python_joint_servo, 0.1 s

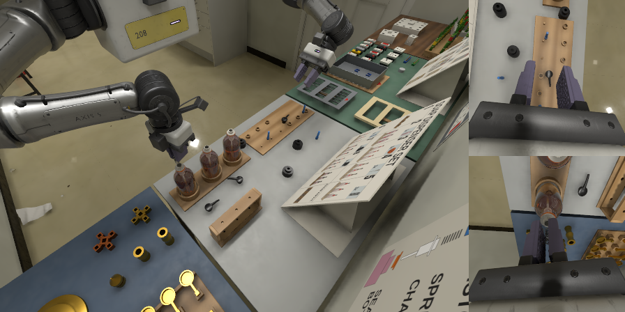R joints 85 50 -96 123 82 -83 -32, 426 -203 191, 0 0 -100, 97 26 0, 9. L joints 58 66 -67 105 117 -65 113, 470 270 206, -5 -70 -71, -100 7 0, 32. Torso joints 378. Base. Camera 789 -329 608, -47 41 -78, 69 73 -3
right.servo_j([1.481, 0.877, -1.684, 2.138, 1.425, -1.447, -0.560])
right.gripper.move(0.009)
left.servo_j([1.014, 1.143, -1.163, 1.830, 2.037, -1.139, 1.973])
left.gripper.move(0.032)
torso.move(0.378)
base.move(0.000, 0.000, 0.000)

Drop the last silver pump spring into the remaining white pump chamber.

right.servo_j([1.475, 0.875, -1.686, 2.139, 1.418, -1.443, -0.556])
right.gripper.move(0.006)
